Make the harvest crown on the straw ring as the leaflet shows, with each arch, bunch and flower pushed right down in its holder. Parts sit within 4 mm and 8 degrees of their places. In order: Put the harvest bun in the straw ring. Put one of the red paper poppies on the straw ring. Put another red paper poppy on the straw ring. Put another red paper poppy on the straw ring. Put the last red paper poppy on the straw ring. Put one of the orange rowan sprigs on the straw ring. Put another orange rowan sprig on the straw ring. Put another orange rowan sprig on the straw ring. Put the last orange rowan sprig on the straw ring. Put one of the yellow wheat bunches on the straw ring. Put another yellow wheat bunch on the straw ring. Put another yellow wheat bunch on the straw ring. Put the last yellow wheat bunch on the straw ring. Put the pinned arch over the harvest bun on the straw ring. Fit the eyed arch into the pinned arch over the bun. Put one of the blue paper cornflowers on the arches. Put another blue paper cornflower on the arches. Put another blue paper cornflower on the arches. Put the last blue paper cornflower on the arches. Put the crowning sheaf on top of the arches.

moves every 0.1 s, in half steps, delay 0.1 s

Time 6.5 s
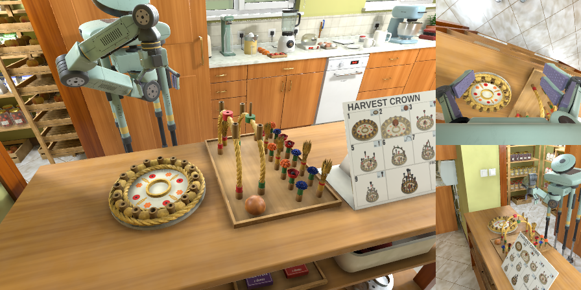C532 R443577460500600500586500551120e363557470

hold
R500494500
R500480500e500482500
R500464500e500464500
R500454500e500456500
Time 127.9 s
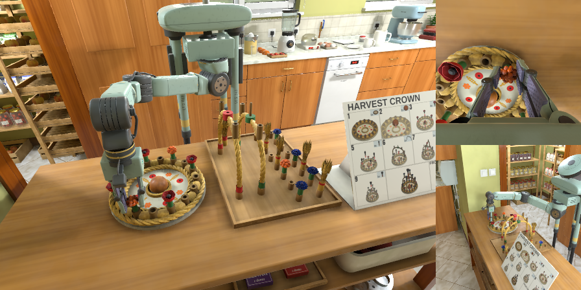C532 R440614359495600497403494477031e428569449

hold
R499510498500500500500
hold
hold
R499512498
R499514498
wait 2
R497510499
R498506501502500499520
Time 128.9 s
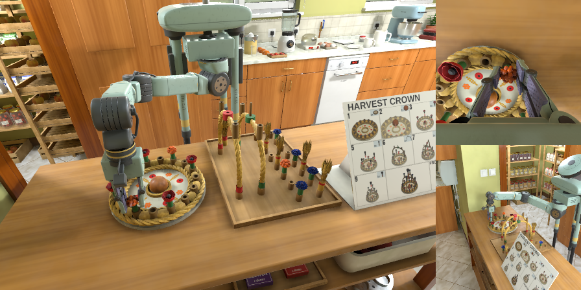C532 R440614359494600496403494477031e427569449

R498504501
R500504500500500500500
R500498500
hold
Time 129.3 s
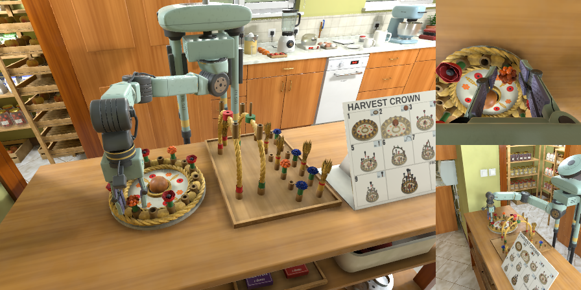C532 R440615359495600497403494478048e427569449

hold
hold
hold
R500478500
R502454499
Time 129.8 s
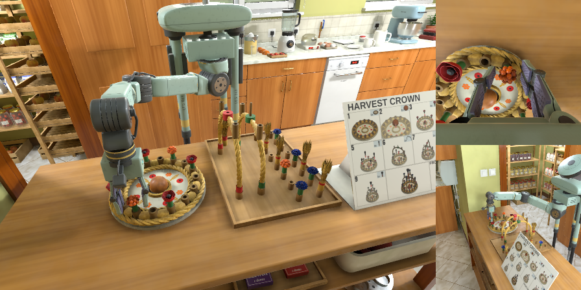C532 R440614359495600497403494478051e427569449

R509436500
R519432501
R547446503
R577466505502500499503
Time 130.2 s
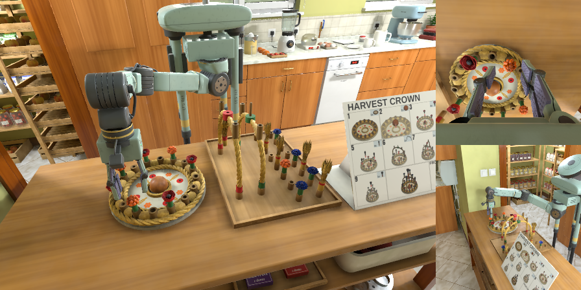C532 R443600359495600497403494478051e430563448

R589476505
R590478504
R593480505501500497496
R595482504501500497495
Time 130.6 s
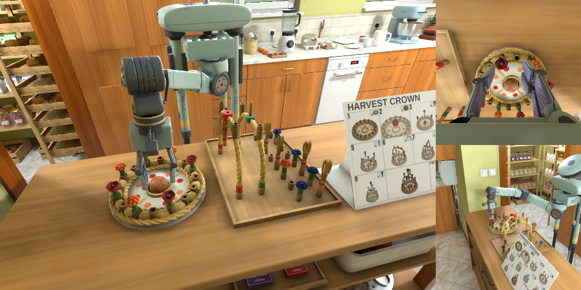C532 R462595361495600497403495478054e435559445

R597478503
R592474503
R592476503501500497500
R597480503
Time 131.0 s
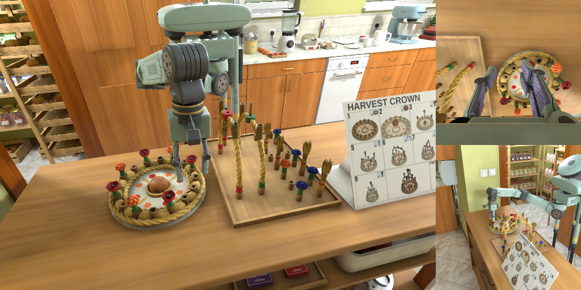C532 R484589361496600498403496478049e444556440

R594482507
R593484510502500499500
R595488513
R593492514501500497500
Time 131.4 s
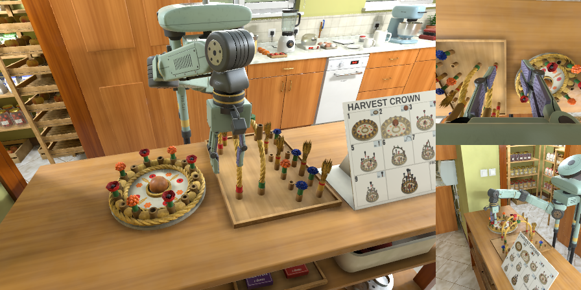C532 R505586363497600499403497478049e455553435

R592494519
R588496526
R588498526
R589500528501500497500e546506485
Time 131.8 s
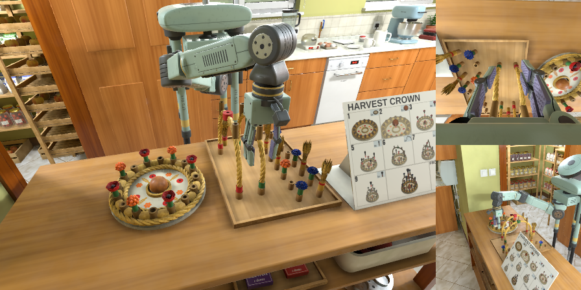C532 R525585368498600499403497477049e465551431

R588506537
R576512550
R556518568
R538522580501500497500
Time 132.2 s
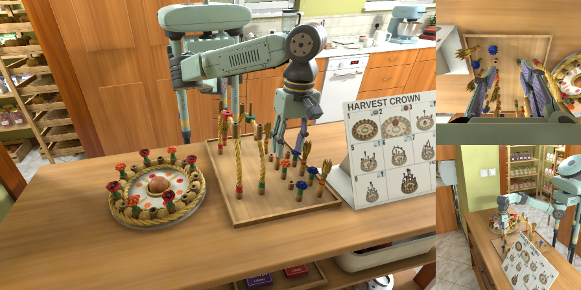C532 R543586378498600499403498478049e474552429

R521526582503500496500
R513530579
R507544560
R504556538
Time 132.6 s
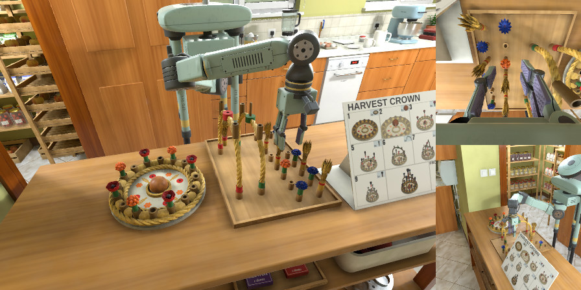C532 R548593395500600499403499477049e468553430

R501554515
R501544502
R500526500
hold
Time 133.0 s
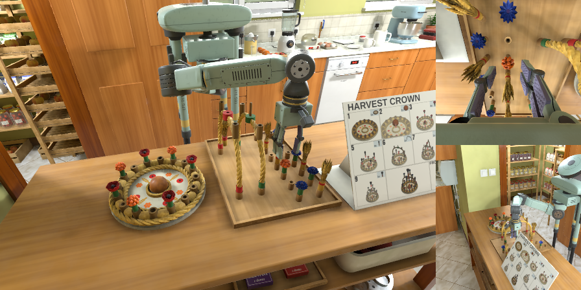C532 R548604398500600500403500478049e465558429

hold
hold
hold
Re499478507
Re500452518
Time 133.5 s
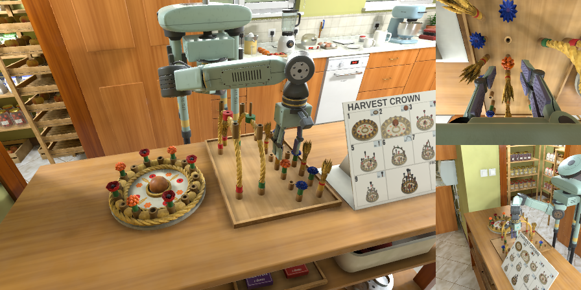C532 R548604398500600500403500477049e464558429

Re501440524
Re504442525
Re510444527
Re509456522
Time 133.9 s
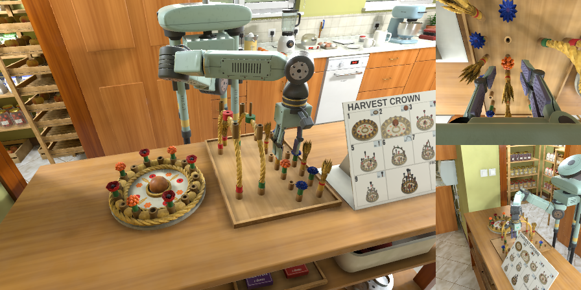C532 R548604398500600500403500478049e465547433

hold
hold
hold
hold
R500518500e495518491
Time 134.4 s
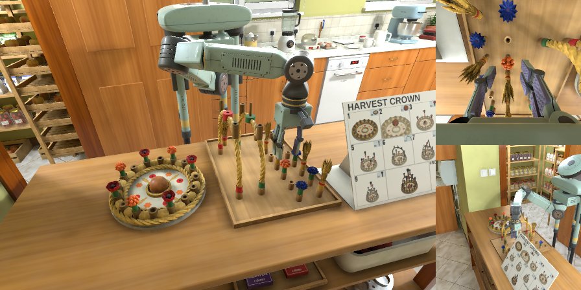C532 R548604398500600500403500478049e466541436

R500538500e491540480
R500546500e490554476
R500546500e490556476
R500540500e491556480
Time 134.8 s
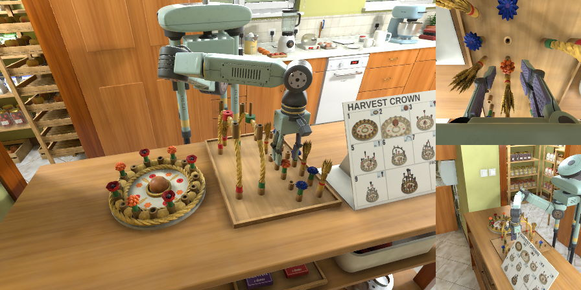C532 R548610398500600500403500478049e464548433

R501532497e495548482
R502520499
hold
hold
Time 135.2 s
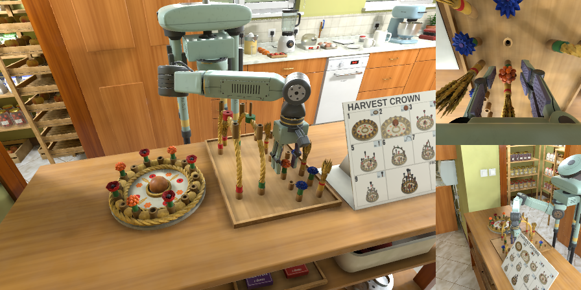C532 R548617398500600500403500478049e463558429

hold
R499500498500500500478
hold
hold
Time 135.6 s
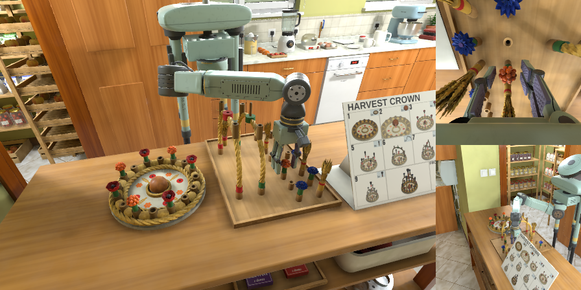C532 R548617398500600500403500477048e463558429

hold
hold
hold
hold
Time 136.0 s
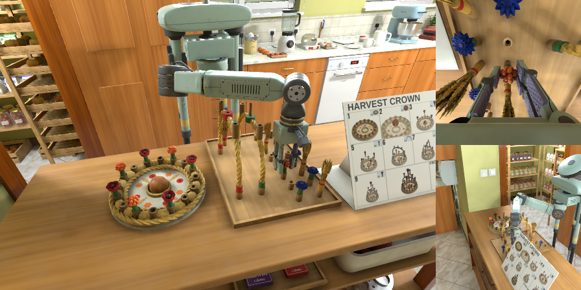C532 R548617398500600500403500477031e463558429

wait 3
R500494500
R500488500
R501484502
R503484501
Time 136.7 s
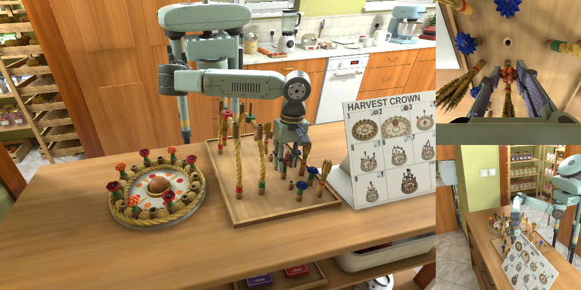C532 R548616398500600500403500477031e463557429

R503482501
R501480502
R500474500
R499470498
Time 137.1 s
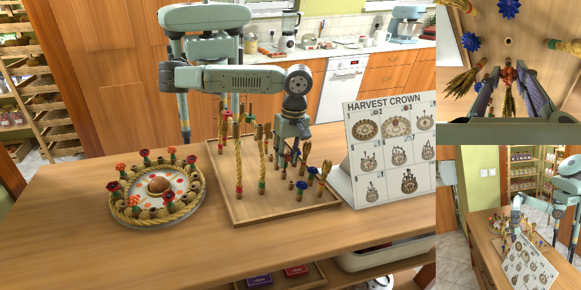C532 R548611398500600500403500477031e464555430

R500464500
R501460497
R499450485
R493444470
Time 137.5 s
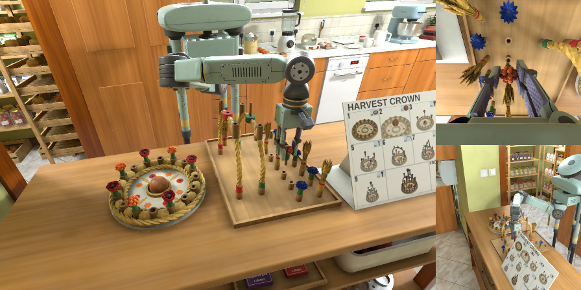C532 R548603397500600500403500477031e465552431

R488456443
R485468420
R471478411
R455482415
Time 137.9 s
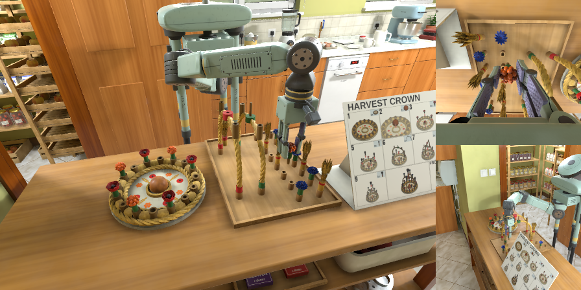C532 R545594384500600501403500477031e469550431

R433484429
R418490448
R405496462
R406500475
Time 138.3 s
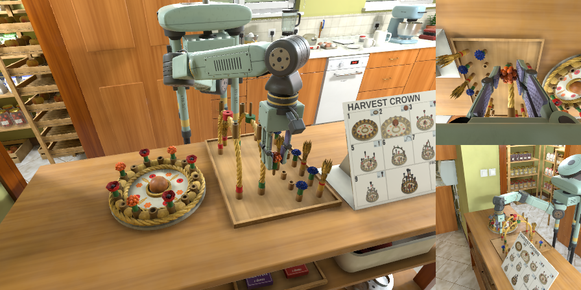C532 R530591370500600500403500477031e468550431

R404502481
R404504485
R401506493
R404508506
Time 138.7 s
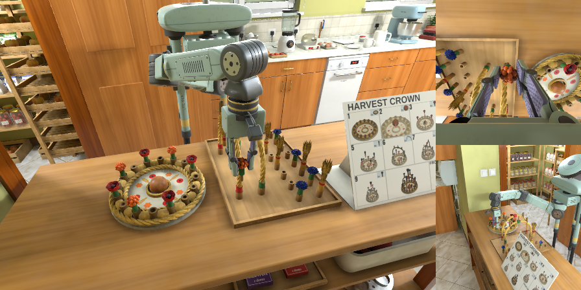C532 R508591366500600500403500477031e456551435

R407508524
R411508542e425510546
R420508554
R426514557
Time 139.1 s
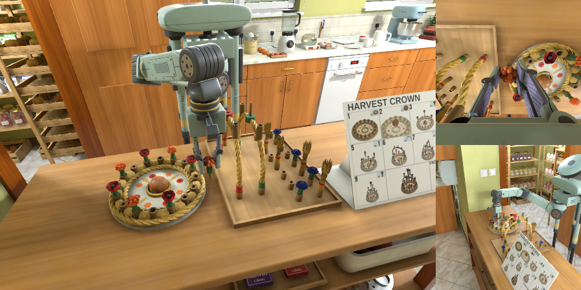C532 R488593372500600499403500477031e440553443

R446530547
R464548530
R484554513
R496548502
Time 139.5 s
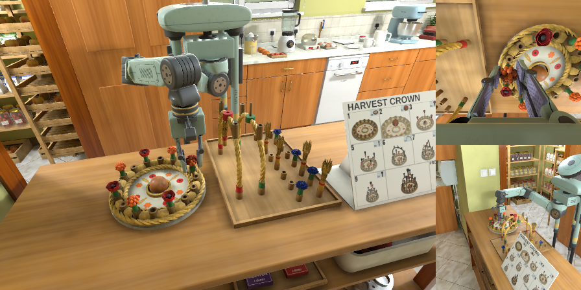C532 R477601381500600500403500478031e427556454

R501528497
hold
hold
R500500500
R500502500
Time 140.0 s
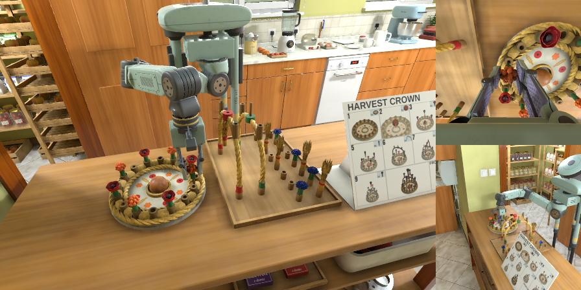C532 R477606381500600500403500477031e426559454

R497506499
R495512498
hold
R499502498
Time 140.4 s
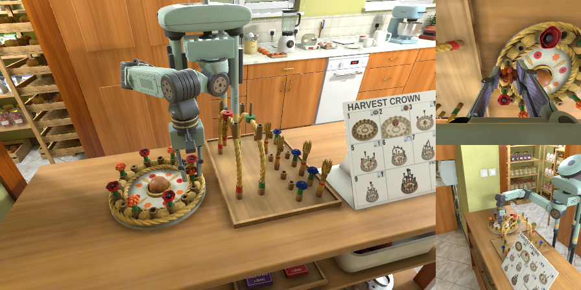C532 R477608380500600500403500478031e426560454

hold
hold
R501508502
R501514502
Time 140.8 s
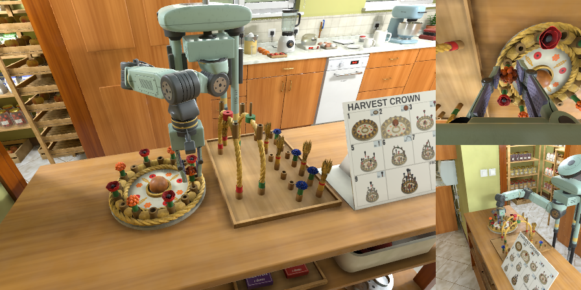C532 R477608380500600500403500477031e426560454

R500518500
R498518501
R498518501
R498518501
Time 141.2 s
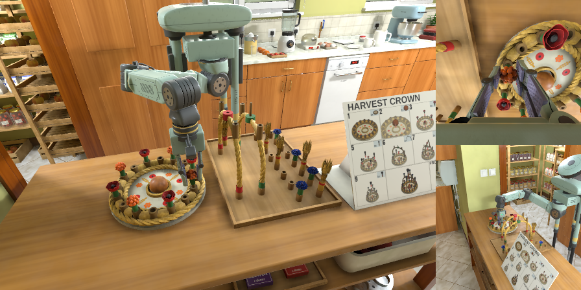C532 R477612381500600500403500477031e425562454

R497516499
R497512499
R497508499
R497510499
